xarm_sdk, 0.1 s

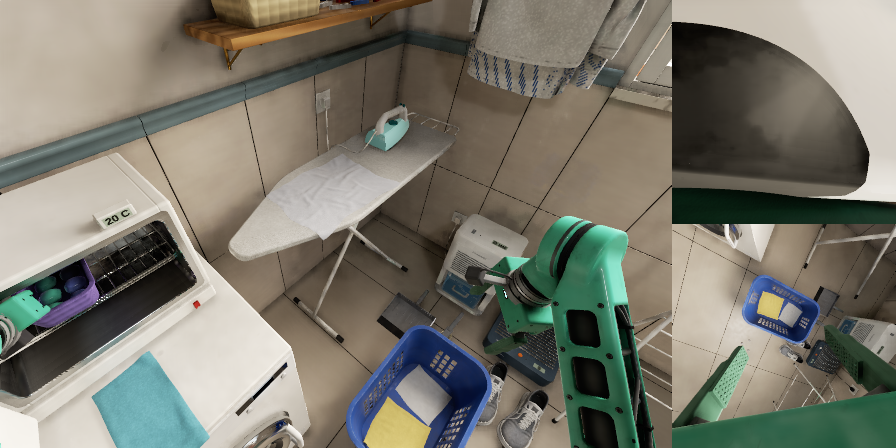R 273 -453 1045, 18 -3 -98, 71 -69 15, 104. L 845 178 1082, 79 -7 -61, 4 -99 17, 3. Base. Camera 260 -55 1575, 53 -48 -70, -67 -74 0
right.set_servo_cartesian([273.4, -453.3, 1044.5, 171.5, -5.8, 46.4])
right.set_gripper_position(850)
left.set_servo_cartesian([844.5, 177.6, 1081.6, 164.7, -50.8, 14.3])
left.set_gripper_position(27)
base.move(0.0, 0.0, 0.0)

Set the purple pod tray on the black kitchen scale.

left.set_servo_cartesian([841.7, 177.5, 1086.6, 164.7, -50.8, 14.3])
left.set_gripper_position(1)
base.move(0.0, 0.1, 0.0)
